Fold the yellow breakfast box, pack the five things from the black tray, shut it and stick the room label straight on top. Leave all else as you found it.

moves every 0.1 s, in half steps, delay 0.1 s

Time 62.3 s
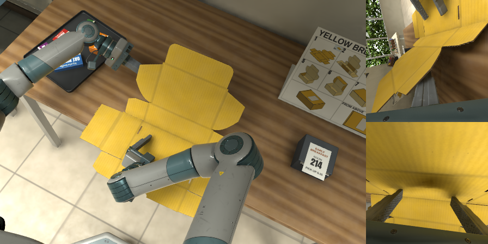C563 R505770356544558569416500554120e548688317 L495743407584542467461591515000e379720368

hold
hold
L504510499500496500500
L510522503500494500500
L512536508500492500500
L510538514500492500500
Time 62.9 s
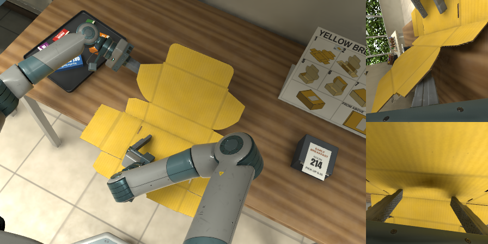C563 R505770356544558569416500554120e548688317 L496746407585542469460591514000e379721367

L509530511
hold
hold
hold
hold
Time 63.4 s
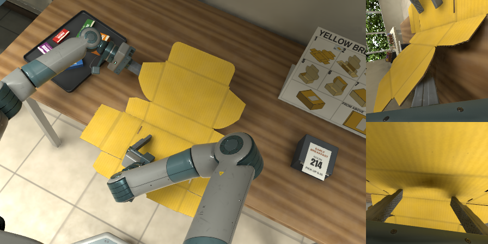C563 R505770356544558569416500554120e548688317 L497750409586542471460591513000e381723366

L505516510502496501500
L510532522502494501500
L514546528500492500500
L515550526500492500500
L513548519
L510542514
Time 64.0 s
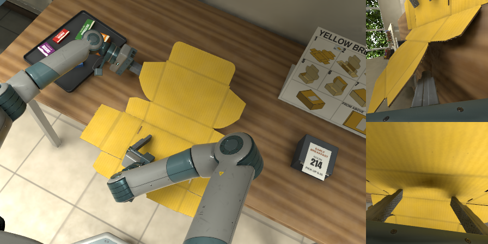C563 R505770356544558569416500554120e548688317 L499757413587542474460591512000e385726366

L508530507
L505516504
hold
hold
hold
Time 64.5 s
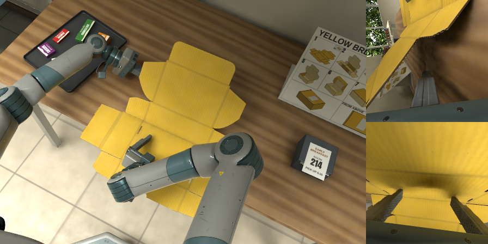C563 R505770356544558569416500554120e548688317 L500761415587542475460591511000e388727365

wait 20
R496490501492498504500 L461494509e478490503
R494476506485498508500 L422488519
R492472512477496512500 L384482526
R491474514472496516500 L372476519
R492486510467494519500 L375474489
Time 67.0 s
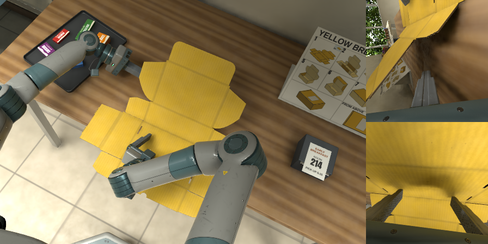C563 R505768357542563566415501553120e549684316 L491761418587542476459591511000e381726365

R496494511464494520500 L387472453
R496498511464494520500 L405470417e364498458
R496500511464494520500 L419470392
R495500509464494520500 L435474376
R495498509463494522500 L451482366499500497500
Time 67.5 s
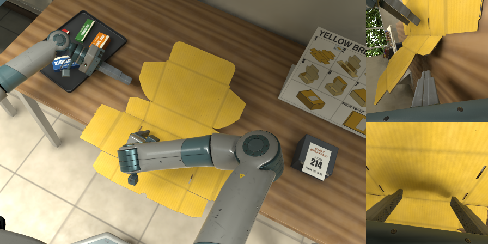C563 R504767360531582548413503550120e559674311 L469755408587543476459590512000e352725357

R495498509463496522500 L467488361497500495500
R495498509463496522500 L481494357496500492500
R492496510464494520500 L492500356496500492500e426500444
R495496509464494520500 L498504358497500491500
R495496509466494521500 L500506357
